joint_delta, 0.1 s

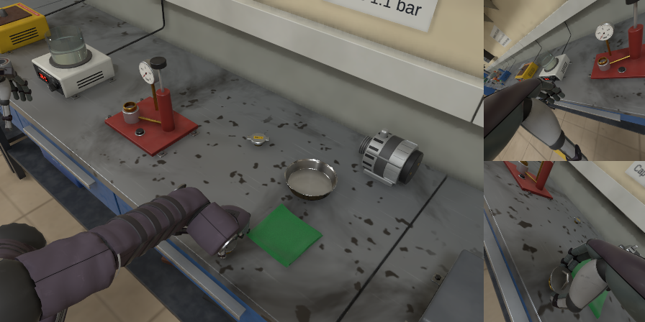R joints -6 -44 -65 133 -35 25 -35, 174 -600 46, 6 -2 -100, 96 -26 7, 30, tips 15 12 140, 24 63 140, 7 50 141, -9 34 59, -22 34 54. L joints -28 18 14 100 127 -56 -117, 484 -68 234, 0 0 -100, -100 0 0, 114, tips 15 24 137, 21 -109 141, 4 -109 141, -13 -110 136, -28 -111 118. Torso joints 530. Camera -406 -609 856, 73 -4 -68, -5 -100 0

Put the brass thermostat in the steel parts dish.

R519522574455530547545485t500507499i500500500m500495498r500502499l499501499
